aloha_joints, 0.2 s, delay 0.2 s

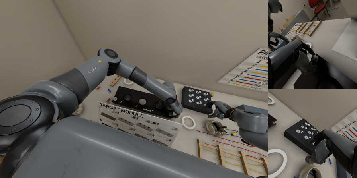R joints 38 104 -90 118 -2 -17 102, 451 -399 107, 0 1 -100, 100 2 0, 52, tips 17 12 124, 27 81 124, 6 81 125, -13 40 67. L joints 77 18 -99 92 97 -31 -33, 386 -173 57, 0 1 -100, 37 93 1, 23, tips 17 -19 123, 26 -74 125, 6 -44 75, -13 -41 66. Torso joints 743. Base. Head 17 57. Camera 117 21 684, 52 16 -84, 29 -96 0
[1.344, 0.311, -1.730, 1.600, 1.690, -0.540, -0.581, 0.24, 0.017, -0.019, 0.123, 0.026, -0.074, 0.125, 0.006, -0.044, 0.075, -0.013, -0.041, 0.066, 0.663, 1.815, -1.572, 2.063, -0.036, -0.290, 1.772, 0.54, 0.017, 0.012, 0.124, 0.027, 0.081, 0.124, 0.006, 0.081, 0.125, -0.013, 0.040, 0.067, 0.743, 0.000, 0.000, 0.000, 0.299, 1.000]

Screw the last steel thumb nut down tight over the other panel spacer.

[1.259, 0.381, -1.779, 1.723, 1.043, -0.468, 0.201, 0.24, 0.017, -0.019, 0.123, 0.026, -0.074, 0.125, 0.006, -0.044, 0.075, -0.013, -0.041, 0.065, 0.658, 1.809, -1.571, 2.056, -0.045, -0.289, 1.780, 0.54, 0.017, 0.013, 0.124, 0.027, 0.081, 0.124, 0.006, 0.081, 0.125, -0.013, 0.040, 0.068, 0.745, 0.000, 0.000, 0.000, 0.299, 1.000]
